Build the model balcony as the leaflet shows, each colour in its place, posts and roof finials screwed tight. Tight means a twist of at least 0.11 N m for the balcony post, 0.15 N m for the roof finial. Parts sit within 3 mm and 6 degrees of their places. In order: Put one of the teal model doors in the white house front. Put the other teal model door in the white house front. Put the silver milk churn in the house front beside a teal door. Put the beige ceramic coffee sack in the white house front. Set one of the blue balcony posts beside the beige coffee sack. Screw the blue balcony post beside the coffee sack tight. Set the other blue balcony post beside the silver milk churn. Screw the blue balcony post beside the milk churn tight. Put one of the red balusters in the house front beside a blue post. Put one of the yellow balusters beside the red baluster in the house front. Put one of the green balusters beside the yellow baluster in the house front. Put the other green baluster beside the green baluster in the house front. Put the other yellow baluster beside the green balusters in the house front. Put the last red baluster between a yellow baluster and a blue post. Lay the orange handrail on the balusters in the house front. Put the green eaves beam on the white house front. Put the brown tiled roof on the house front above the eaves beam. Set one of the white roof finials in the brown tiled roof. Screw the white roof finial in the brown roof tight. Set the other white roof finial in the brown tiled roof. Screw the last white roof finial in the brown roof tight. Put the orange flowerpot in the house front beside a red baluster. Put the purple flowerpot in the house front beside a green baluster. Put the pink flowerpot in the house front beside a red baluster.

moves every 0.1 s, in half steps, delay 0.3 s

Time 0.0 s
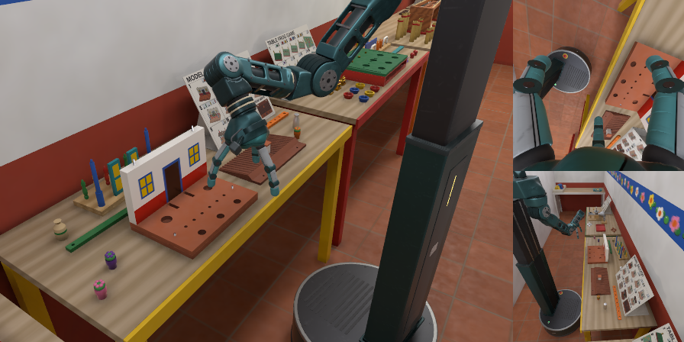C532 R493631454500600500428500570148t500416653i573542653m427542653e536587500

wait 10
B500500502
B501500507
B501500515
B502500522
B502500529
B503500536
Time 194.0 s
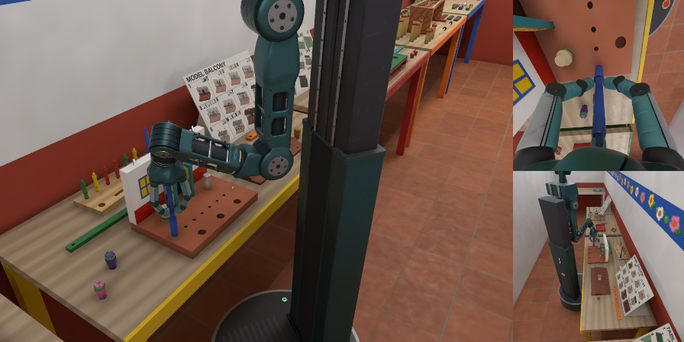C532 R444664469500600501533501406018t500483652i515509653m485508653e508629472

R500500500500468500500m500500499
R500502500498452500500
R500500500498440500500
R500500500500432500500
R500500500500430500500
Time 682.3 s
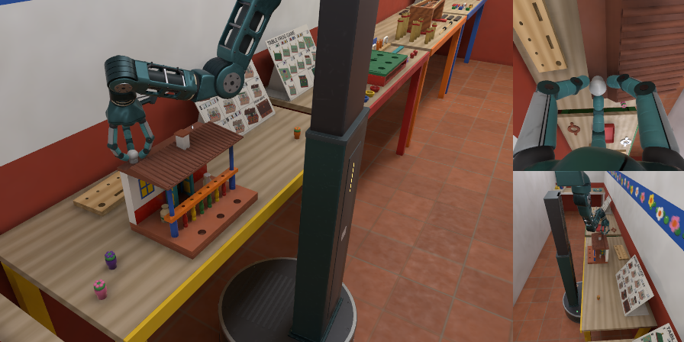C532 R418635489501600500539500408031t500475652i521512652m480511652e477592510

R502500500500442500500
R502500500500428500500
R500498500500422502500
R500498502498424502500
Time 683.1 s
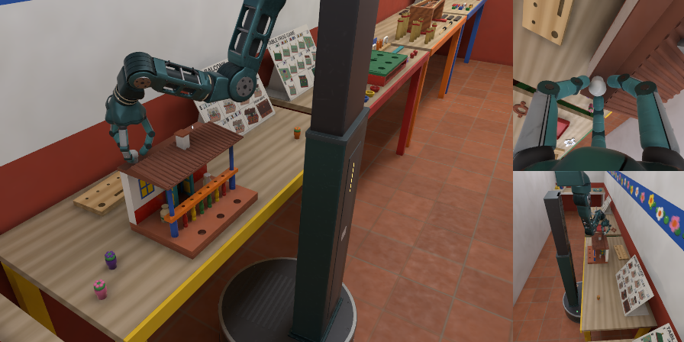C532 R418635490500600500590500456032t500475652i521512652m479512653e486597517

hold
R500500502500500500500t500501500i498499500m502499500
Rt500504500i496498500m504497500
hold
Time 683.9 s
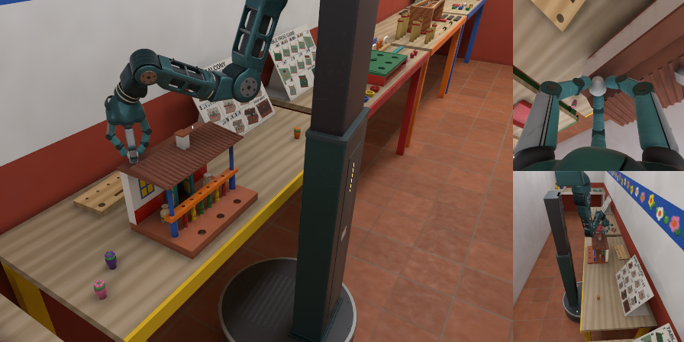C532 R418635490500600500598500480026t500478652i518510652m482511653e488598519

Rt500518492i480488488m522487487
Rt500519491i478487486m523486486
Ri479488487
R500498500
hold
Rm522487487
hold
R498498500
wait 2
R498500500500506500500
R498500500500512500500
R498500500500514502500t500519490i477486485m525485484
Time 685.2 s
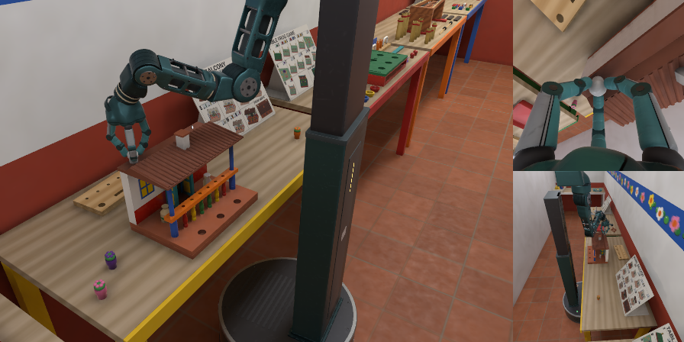C532 R418635490501600500598500480022t500480652i516509652m484510652e488598519

R498500500500514502500t500522488i474485482m527484481
R498500500500514500500t500524487i471483479m530482479
R498498500500514500500
R498498500500510500500m529482479
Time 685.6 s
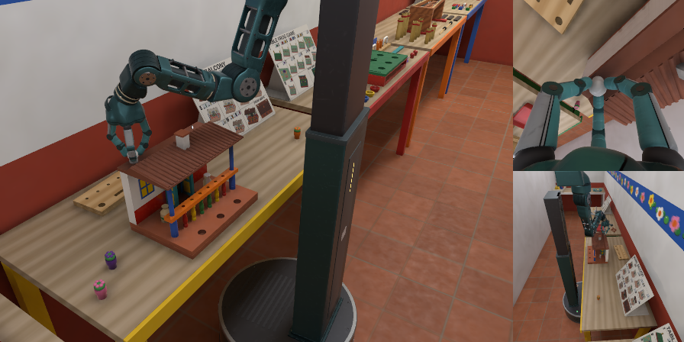C532 R418635490500600500596500473021t500480652i516509652m484509652e488598519

R498498502500508500500m529482479
R498498502500506500500
R498498502500506500500
R498498502500506500500
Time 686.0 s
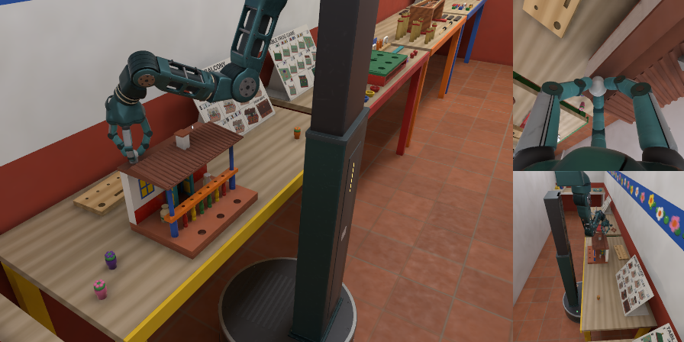C532 R418635490500600500594500465021t500480652i516509651m484509652e487598518

R498498502500506500500
R498498500500506500500
R498498500500506500500
R498498500500506500500
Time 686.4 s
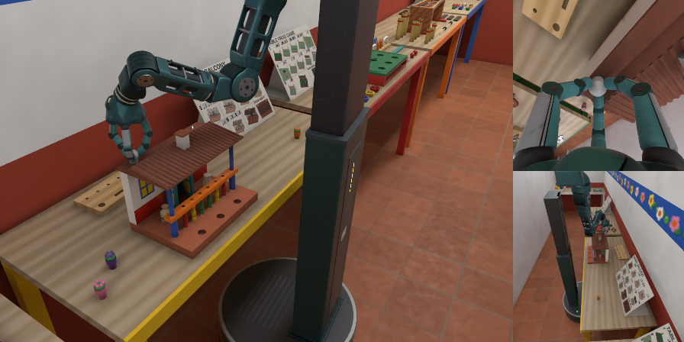C532 R418635490500600500592500462021t500480652i516509651m484509652e487597518

R498500500500506500500
R498500500500506500500
R498498500500506500500
R498500500500506500500
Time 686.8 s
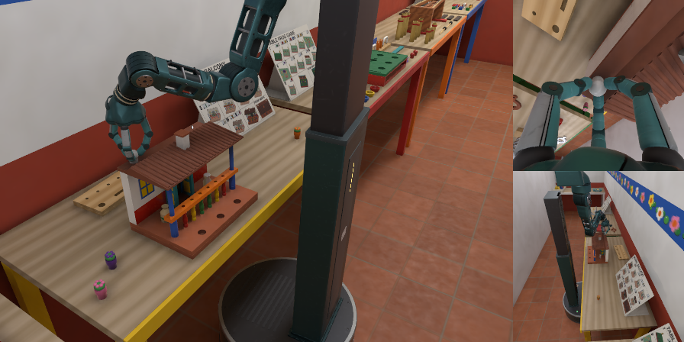C532 R418635490500600500591500458021t500480652i516509651m484509652e486597517

R500500500500498500500
hold
hold
hold
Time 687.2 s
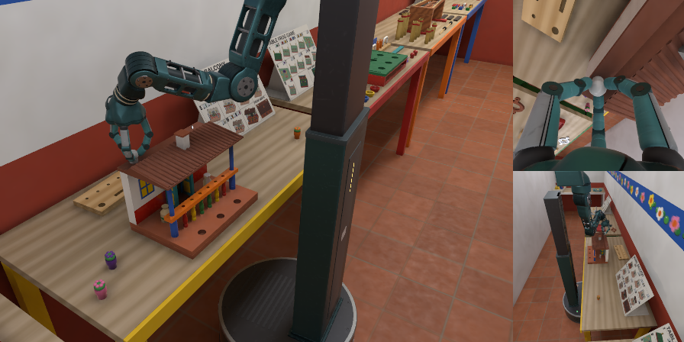C532 R418635490500600500589500455021t500480652i516509651m484509652e486597517

hold
R498500500500506500500t500524486i472483479m529482479
R500500500500512500500i472483479m529482479
R500500500500514500500i472483479m529482479
R500500500500514500500i472483480m529482480
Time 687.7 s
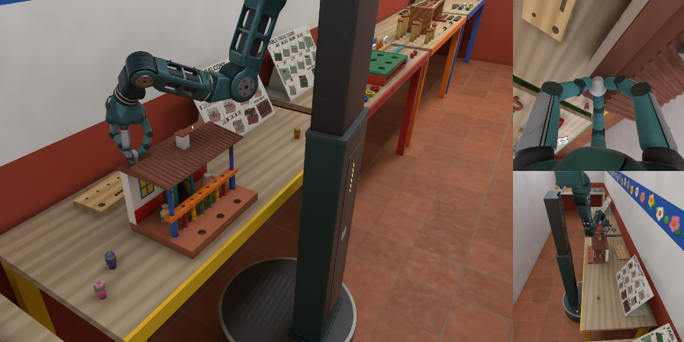C532 R418635490500600500590500457021t500480652i516509651m484509652e486597517

R500500500500512500500t500524487i472483480m529482480
R500500500500508500500i472483480m529482480
R500500500500506500500i472483480m529482480
R500500500500506500500i472483480m529482480
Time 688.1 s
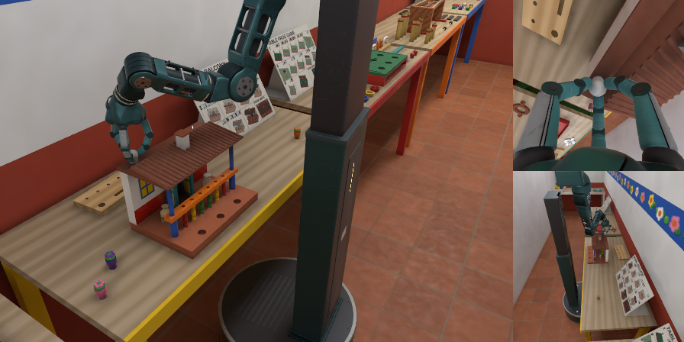C532 R418635490500600500586500449021t500480651i516509651m484509652e485597516

R500500500500506500500i472483480m529482480
R500500500500506500500i472483480m529482480
R500500500500506500500i472483480m528482480
R500500500500506500500i472483480m528482480
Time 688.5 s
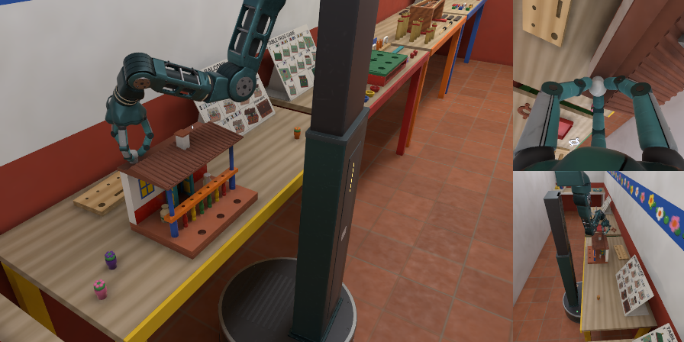C532 R418635490500600500584500445021t500480652i516509651m484509652e485596516

R500500500500506500500i472483480m528482480
R500500500500506500500i472483480m528482480
R500500500500508500500i472483480m528482480
Ri472483480m528481480
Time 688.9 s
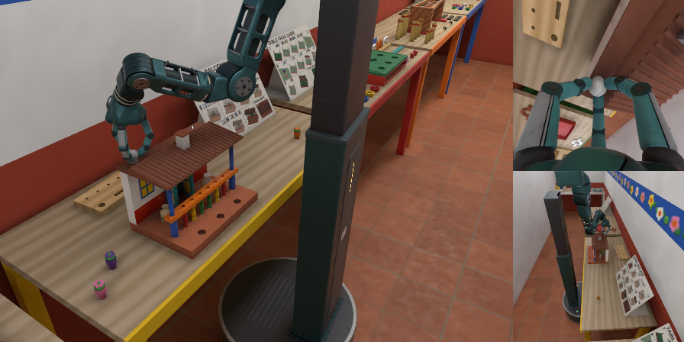C532 R418635490500600500582500443021t500480652i516509651m484509652e485596516

R500500500500498500500i472483480m528481480
Ri472483480m528481480
Ri472483480m528481480
Ri472483480m528481480
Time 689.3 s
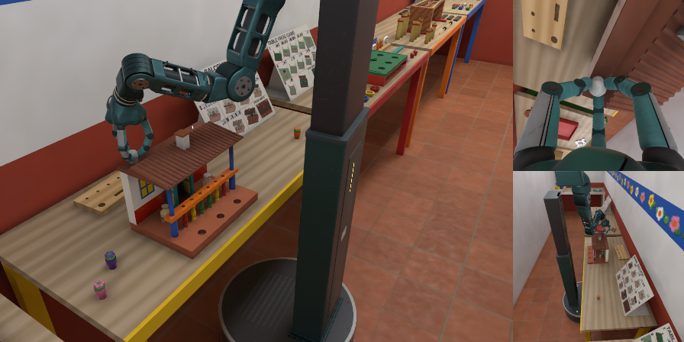C532 R418635490500600500580500440021t500480652i516509651m484509652e484596515

Ri472483480m528481480
Rt500515493i482489489m518488489
Rt500503499i497498499m503498499
Rt500499500i501500500m499500500
Rt500499500i501501500m499501500
Rt500499500i501501500m499501500
Rt500498500i502501500m498501500
Rt500498499
hold
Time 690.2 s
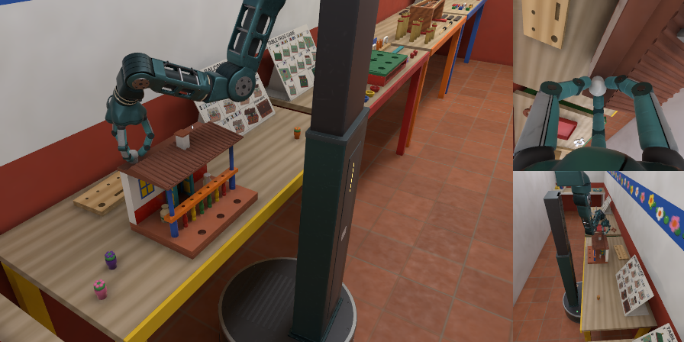C532 R418635490500600500581500441026t500478652i518510652m482510652e485596515

Ri502501500m498501500
Rt500500501i502501500m498501500
Rt500499501i502501500
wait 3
R500490500
R500480500t500497500i503502500m497502500
R500466502
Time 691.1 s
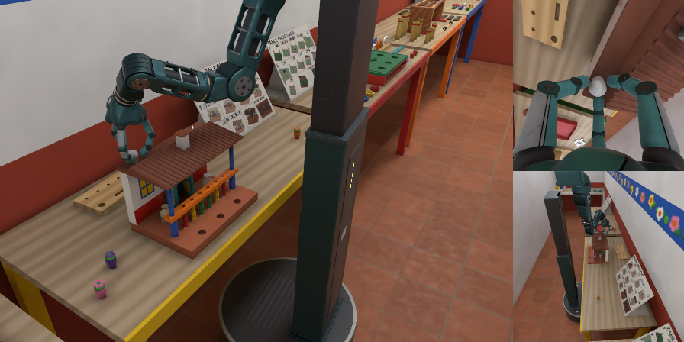C532 R418635490500600500581500441033t500475652i521512652m479512653e485596515

R501458508498504500500
R495460529496510500500
R489470553496514500500
R489490571498514500500
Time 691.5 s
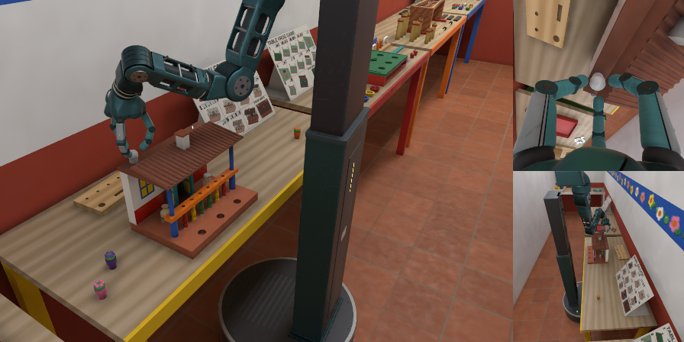C532 R418630490500600499580500441038t500472652i524514652m476514653e484596515

R490508581500512500500
R492520583500512500500
R496528581502510500500
R498532577502510500500
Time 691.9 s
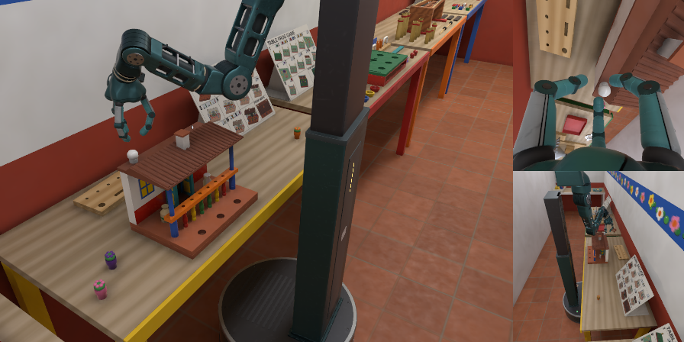C532 R416625500499600497575499434039t500472652i524514652m476514653e482596518

R497534575504510500500
R499536572504510500500
R501540570502512500500
R501544568502512500500
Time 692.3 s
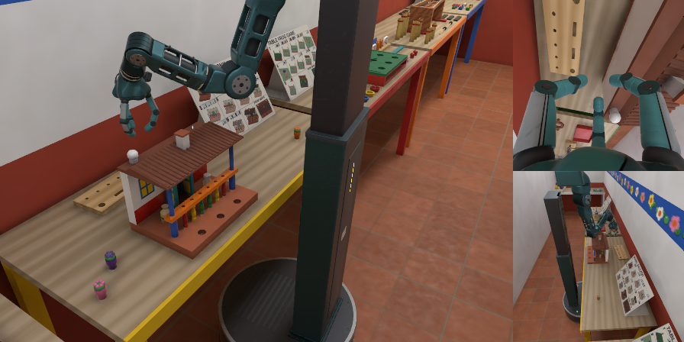C532 R415631518499600497569499428039t500472652i524514652m476514653e486598525

R503546568504512500500
R503544570504512500500
R501544570504510500500
R499544570504510502500
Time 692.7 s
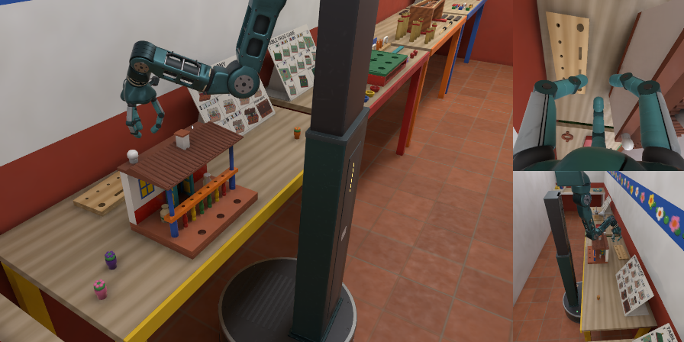C532 R415641535500600499562499422039t500472652i524514652m476514653e489600530

R499544568502512502500
R499542568502512502500
R497538571502510502500
R495536573502510504500
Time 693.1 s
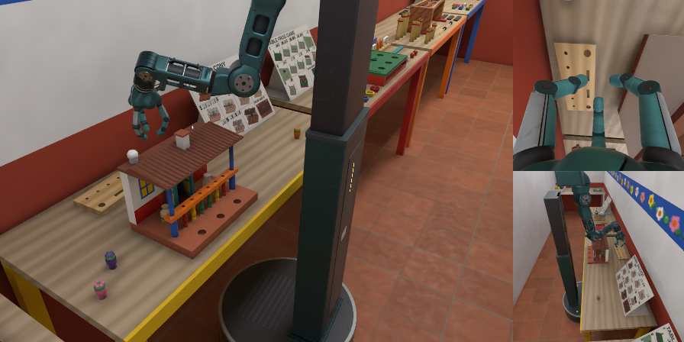C532 R415649549500600501556501417039t500472652i524514652m476514653e491600534

R495536575502510504500
R497534575502510502500
R501532574502510502500
R504534576502510502500
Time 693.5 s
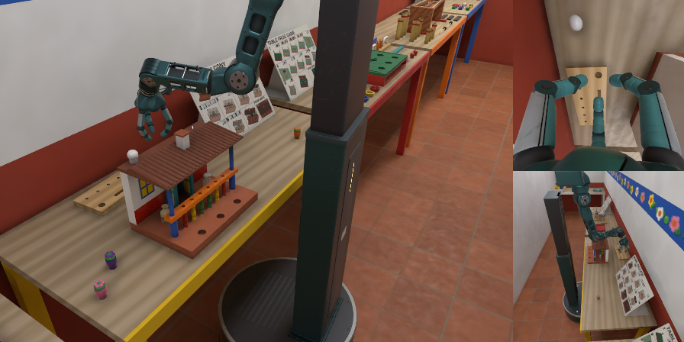C532 R415659566499600502548502412039t500472652i524514652m476514653e489600538

R503536574500510502500
R504540562498510500500
R505544546496508496500
R503542526
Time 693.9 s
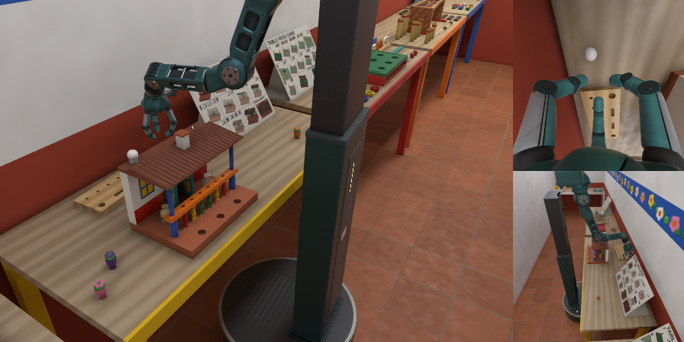C532 R415667583499600502541503409039t500472652i524514652m476514653e485598543

R501536508
R500528498
R500518498
R500508498
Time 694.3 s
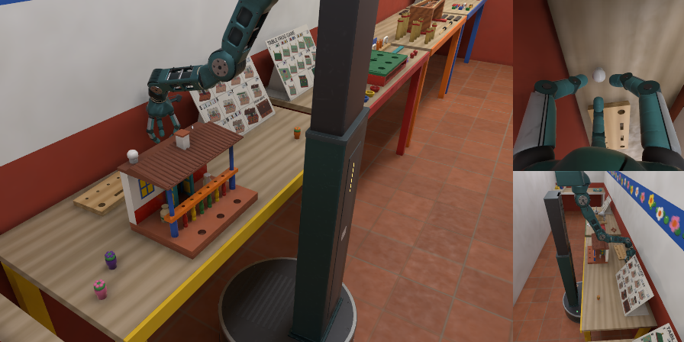C532 R415676591500600500537499407039t500472652i524514652m476514653e478595549

hold
hold
hold
R498504500
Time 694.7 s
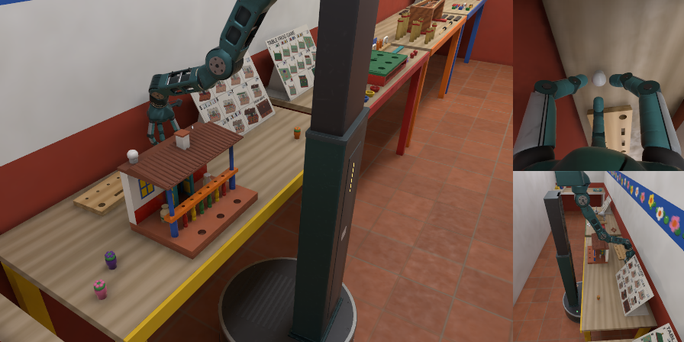C532 R415680591500600500537500407039t500472652i524514652m476514653e476593550

R498510498
R498518498
R498524498
R498526500
R498526500
